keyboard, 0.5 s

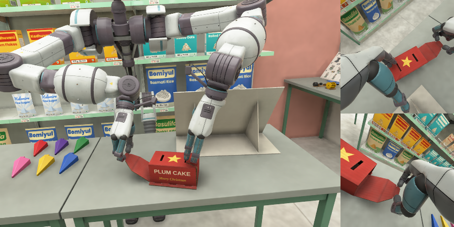R -186 393 653, -8 100 -1, -20 -3 -98, 15, tips 23 32 134, 26 80 136, 8 55 79. L 65 324 635, -11 81 57, 32 -51 79, 119, tips 21 14 151, 30 -130 153, 6 -130 155. Base. Camera 463, -2 34 94, 100 6 0

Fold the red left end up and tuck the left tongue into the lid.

R> d16 r18 s3 i1 j4 x15
